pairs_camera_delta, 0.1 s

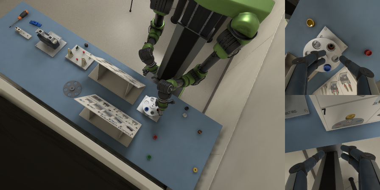R 53 -151 1384, -11 34 93, -79 -60 13, 41, tips 0 -29 146, 12 29 146, -12 29 146. L 112 94 1264, -12 34 93, 7 94 -33, 34, tips 0 26 146, 12 -24 147, -12 -25 146. Base. Camera 1328, 11 -34 -93

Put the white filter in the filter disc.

R: position x=+0 y=+0 z=+0 rotation rx=+0.0 ry=-0.1 rz=+0.0 grip=+1 thumb thumb_x=+0 thumb_y=-1 thumb_z=-1 index index_x=+0 index_y=-1 index_z=+0 middle middle_x=+0 middle_y=-1 middle_z=+0 | L: position x=+72 y=+10 z=+14 rotation rx=+0.9 ry=-1.6 rz=-6.2 grip=-1 thumb thumb_x=+0 thumb_y=+1 thumb_z=+0 index index_x=+0 index_y=+0 index_z=+0 middle middle_x=+0 middle_y=+0 middle_z=+0 | base forward=+0 left=+0 turn_left=+0.0
